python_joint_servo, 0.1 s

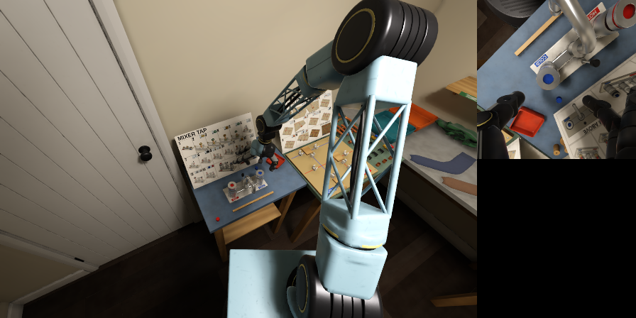R joints 9 37 22 117 -20 28 -48, 628 107 121, 0 6 -100, 26 96 6, 101, tips 0 -68 176, 30 122 160, 0 56 178, -30 125 157. Torso joints 580. Base. Camera 17 204 906, 64 1 -77, 1 -100 0
arm.servo_j([0.155, 0.643, 0.382, 2.050, -0.353, 0.495, -0.843])
arm.gripper.move(0.101)
arm.move_thumb(0.000, -0.068, 0.176)
arm.move_index(0.030, 0.122, 0.160)
arm.move_middle(0.000, 0.056, 0.178)
arm.move_ring(-0.030, 0.125, 0.157)
torso.move(0.580)
base.move(0.000, 0.000, 0.000)

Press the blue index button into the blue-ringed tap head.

arm.servo_j([0.178, 0.693, 0.414, 1.998, -0.405, 0.524, -0.962])
arm.gripper.move(0.082)
arm.move_thumb(0.000, -0.059, 0.176)
arm.move_index(0.030, 0.125, 0.157)
arm.move_middle(0.000, 0.045, 0.176)
